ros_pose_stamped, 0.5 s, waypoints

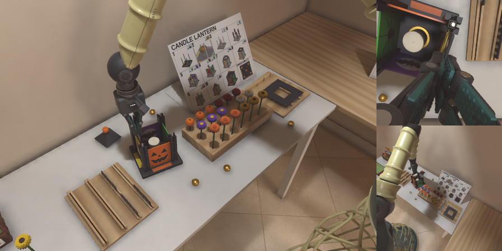R 714 -430 181, 0 0 -100, 91 41 0, 2. Base. Camera 552 228 878, -1 -69 -73, -100 2 0
pose: {position: {x: 0.7136, y: -0.4295, z: 0.1809}, orientation: {x: -0.543, y: -0.840, z: -0.002, w: 0.001}}
gripper: {position: 0.0023}
base: {forward: 0.0000, left: 0.0000, turn_left: 0.000}

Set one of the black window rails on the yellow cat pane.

pose: {position: {x: 0.7136, y: -0.4276, z: 0.1768}, orientation: {x: -0.542, y: -0.841, z: 0.001, w: -0.002}}
gripper: {position: 0.0000}
base: {forward: 0.0001, left: 0.0000, turn_left: 0.000}
